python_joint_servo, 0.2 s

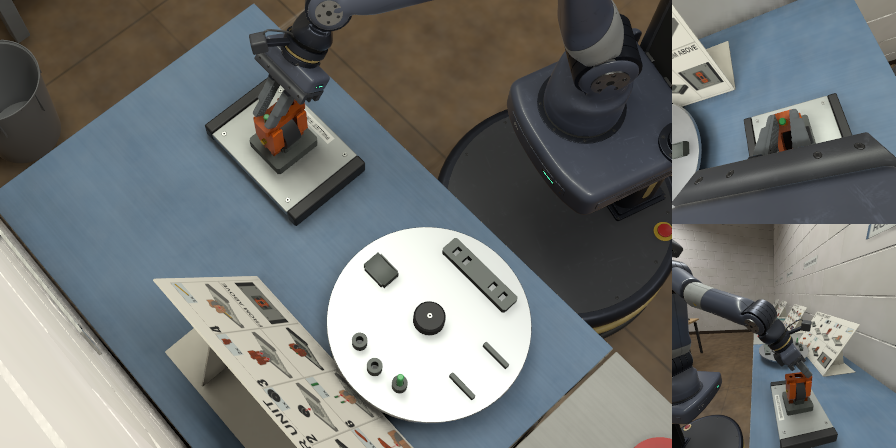R joints 19 27 75 27 48 -47, 629 -114 108, 60 16 -79, 26 -97 1, 19. Torso joints 391. Base. Camera 842 655 1482, -15 -37 -92, -90 44 -2
arm.servo_j([0.328, 0.470, 1.314, 0.475, 0.837, -0.823])
arm.gripper.move(0.019)
torso.move(0.391)
base.move(0.000, 0.000, 0.000)

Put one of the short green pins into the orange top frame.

arm.servo_j([0.328, 0.471, 1.313, 0.473, 0.839, -0.820])
arm.gripper.move(0.024)
